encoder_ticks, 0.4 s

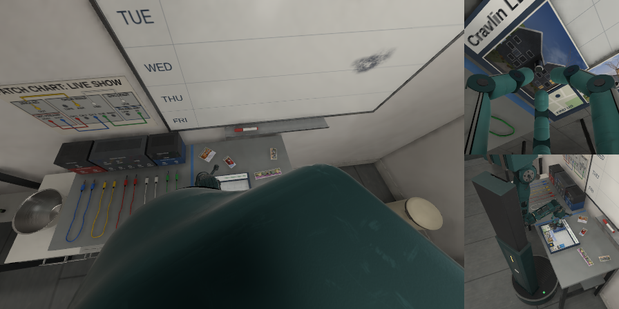R joints 22 -18 119 10 -67 167, 304 -70 890, -7 6 -100, -98 16 8, 24, tips 0 -20 152, 18 10 152, -18 10 152. Torso joints 811. Base. Head -39 63. Camera 70 -40 1687, 36 -29 -89, -63 -78 0
2302,1844,3396,2166,1285,3947,24,0,-20,152,18,10,152,-18,10,152,811,0,0,2048,1604,2760

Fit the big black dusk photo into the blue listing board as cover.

2300,1847,3394,2164,1283,3949,25,0,-20,152,18,10,152,-18,11,152,811,1,0,2048,1605,2760
